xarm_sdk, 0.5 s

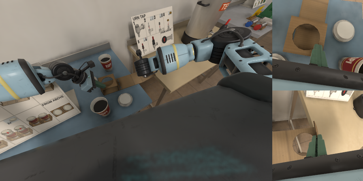R 555 -254 81, 58 -48 -66, 4 -79 61, 2. L 502 62 78, 3 -53 -85, -100 -4 -1, 0. Base. Head -19 59. Camera 155 -23 522, 49 -17 -86, -33 -94 0
right.set_servo_cartesian([555.0, -254.3, 81.2, 137.2, -26.0, 24.9])
right.set_gripper_position(18)
left.set_servo_cartesian([501.9, 61.9, 77.9, -179.3, -32.2, -88.0])
left.set_gripper_position(0)
base.move(0.0, 0.0, 0.0)
head.move(-19.4, 58.9)

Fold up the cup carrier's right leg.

right.set_servo_cartesian([553.8, -178.9, 140.3, 137.8, -26.4, 24.2])
right.set_gripper_position(0)
left.set_servo_cartesian([500.5, 63.2, 69.9, -179.9, -31.5, -87.5])
base.move(0.0, 0.1, 0.0)
